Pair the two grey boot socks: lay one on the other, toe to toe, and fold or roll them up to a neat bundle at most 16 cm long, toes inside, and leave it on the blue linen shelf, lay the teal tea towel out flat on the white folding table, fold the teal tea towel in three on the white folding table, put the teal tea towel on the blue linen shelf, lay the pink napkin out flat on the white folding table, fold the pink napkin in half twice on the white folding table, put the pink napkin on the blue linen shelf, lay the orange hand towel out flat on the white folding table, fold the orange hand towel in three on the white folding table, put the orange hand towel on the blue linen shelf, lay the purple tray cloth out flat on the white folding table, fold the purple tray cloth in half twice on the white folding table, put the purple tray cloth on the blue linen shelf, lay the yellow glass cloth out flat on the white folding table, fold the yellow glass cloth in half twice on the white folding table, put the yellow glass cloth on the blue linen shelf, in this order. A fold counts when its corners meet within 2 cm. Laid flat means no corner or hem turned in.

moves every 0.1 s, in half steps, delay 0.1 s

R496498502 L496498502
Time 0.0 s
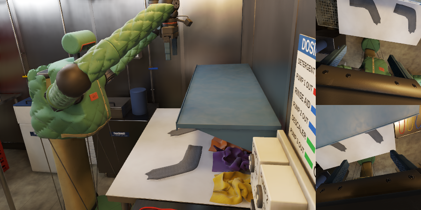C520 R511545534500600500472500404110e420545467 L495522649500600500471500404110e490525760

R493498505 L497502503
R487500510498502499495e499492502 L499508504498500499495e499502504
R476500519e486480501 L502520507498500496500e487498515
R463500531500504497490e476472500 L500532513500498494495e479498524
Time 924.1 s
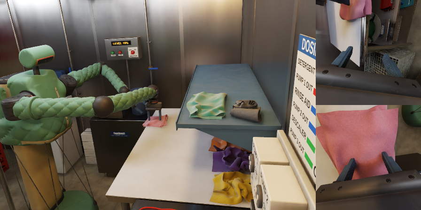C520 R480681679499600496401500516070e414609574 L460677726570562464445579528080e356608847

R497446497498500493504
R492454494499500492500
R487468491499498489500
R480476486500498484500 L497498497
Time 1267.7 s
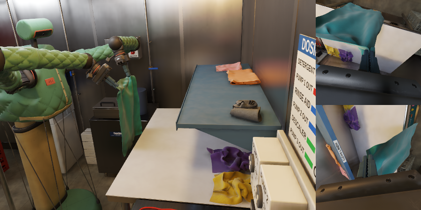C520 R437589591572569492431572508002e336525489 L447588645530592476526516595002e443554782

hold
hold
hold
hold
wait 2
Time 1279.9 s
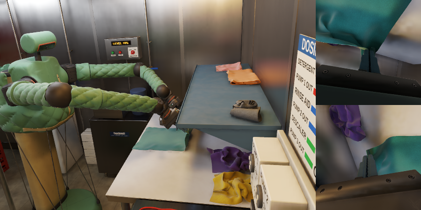C520 R526653570571569489431572510002e383570515 L535652624567567468533512594002e452600759

R459492505 L462490504502500510500
R461498506 L463494503501500511500
R462504507 L465502504502500513500
R461510506e498510496 L464510506504500514500
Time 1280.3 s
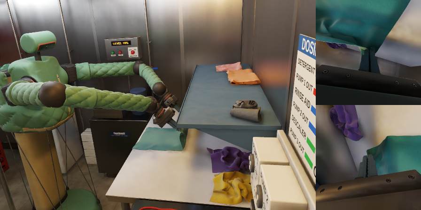C520 R518651571571569489431572510002e379568510 L527650625562572469532513594002e452598761

R458514503 L461516509505500515500
R458518506 L464520509504500517500
R461522509 L465522510504500517500
R465522507 L468520507504500514500
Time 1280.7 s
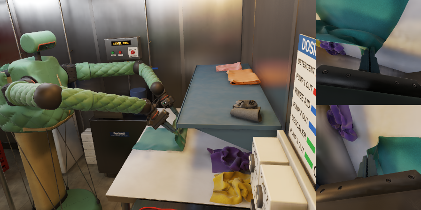C520 R509655573571569489431572510002e375570507 L519654626554579471530514594002e451598762

R468524504 L469522505504500514500
R471528504500502500500e507524501 L472524505504500514500
R469534505 L472528505504502514500
R469534505500502500500 L472532505502502513500
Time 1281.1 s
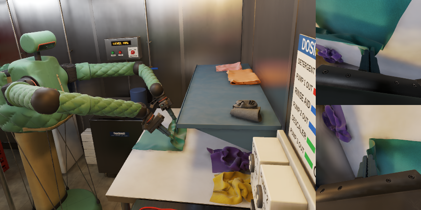C520 R503661574571569489431572510002e374573504 L513660627545585473528515595002e451599763

R473534504500502500500 L472536505502500513500
R476530503500504500500e510524506 L475530508502500513500
R479526503 L479526506504500511500
R485518503 L485520505502500507500
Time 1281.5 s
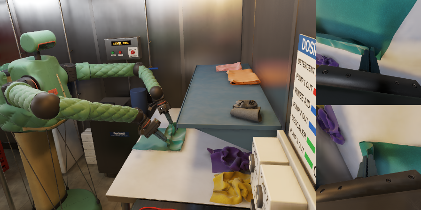C520 R497669575571569488432572512002e373578503 L508667628536590475527516595002e451602763

R487512502 L490512502500500506500
R492504501500502500500
R494500500 L497500500
hold
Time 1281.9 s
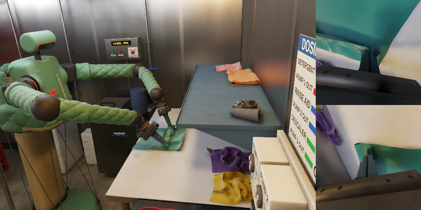C520 R495672575571569487432572512002e373580503 L506671629532591475526517595002e451604763

hold
R502492501 L502492501501500498500
R506488500 L506488500
R511482499 L510482498500500497500
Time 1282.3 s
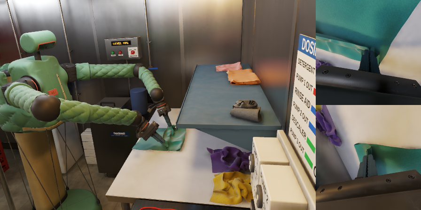C520 R495672575571569487432572513002e373580503 L506671629532591475526516595002e451604763

R517476499 L515476497500500494500
R521468500 L521470497500500494500
R525464498e520484520 L524466497498500493500
R527466496 L525468495499500492500
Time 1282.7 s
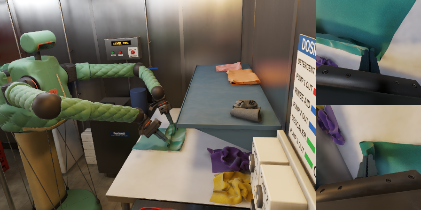C520 R499667575571569487432572513002e374578504 L510666628535590475527516595002e451602762

R528466495 L526468494499500492500
R528470495 L525472492499500492500e507492480
R529472493 L525474492498500490500
R533476492e525494524 L532476493498500487500
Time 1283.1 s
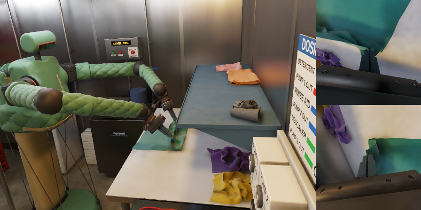C520 R506661574571569487432572513002e376574506 L516660627540588475528515595002e452599760

R536478491 L538476493496500486500
R539480491 L538480493497500485500
R538484493 L538482493497500485500
R526486494 L525486492496500489500
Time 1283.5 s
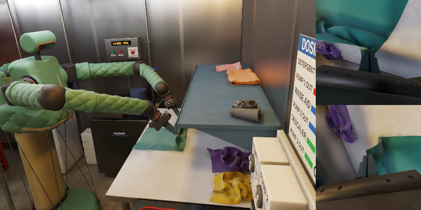C520 R514657572571570487432572513002e379571510 L524656625548583473529514595002e453598759

R510494498 L510494495
R490504502 L493506499500500500500
R476516506 L480516504503500505500
R471528507 L472528505502500510500
